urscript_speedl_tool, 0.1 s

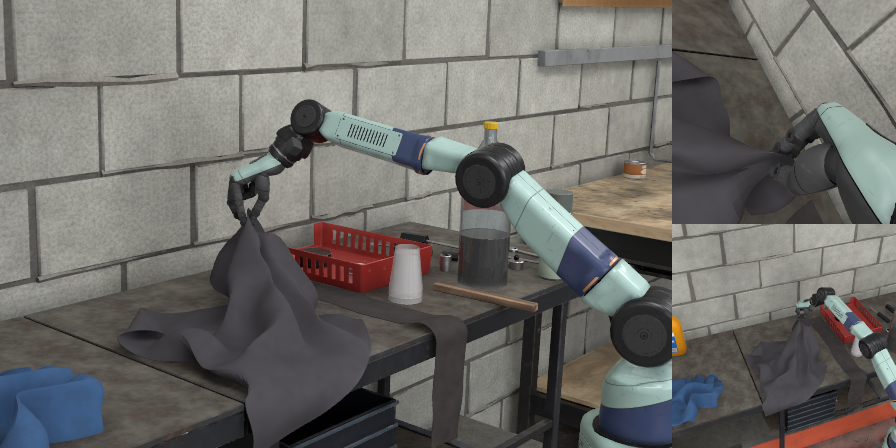R -169 442 2005, -9 100 1, -100 -9 4, 0, tips 15 35 124, 24 49 125, 6 51 125, -10 43 56, -22 42 51. Camera 1524, 1 22 98, 100 -2 0

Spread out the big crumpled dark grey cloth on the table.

speedl(in_tool([0.007, -0.005, 0.109, 0.05, 0.03, -0.21]), a=5)
rq_move(255)
set_thumb([0.000, 0.000, 0.000])
set_index([0.000, 0.000, 0.000])
set_middle([0.000, 0.000, 0.000])
set_ring([0.000, 0.000, 0.000])
set_little([0.000, 0.000, 0.000])
